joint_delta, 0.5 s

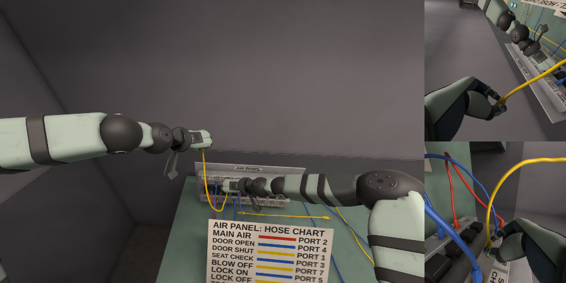R joints 112 23 37 98 -9 3 -123, 571 -15 1034, 64 12 -76, -13 99 6, 4, tips 13 28 104, 13 53 106, 5 38 54, -9 36 48. L joints 155 36 50 119 30 2 -80, 520 87 1301, 64 14 -76, -37 92 -14, 2, tips 13 -29 105, 14 -50 106, 5 -38 53, -8 -36 47. Torso joints 847. Base. Camera 142 10 1598, 81 9 -58, 11 -99 0

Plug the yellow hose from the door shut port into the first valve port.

R513485507500541503513508t500494500i499505500m500500505r500498507 L502500501499501497501498t501489496i501511497m500500500r500500500 T499 B500500500
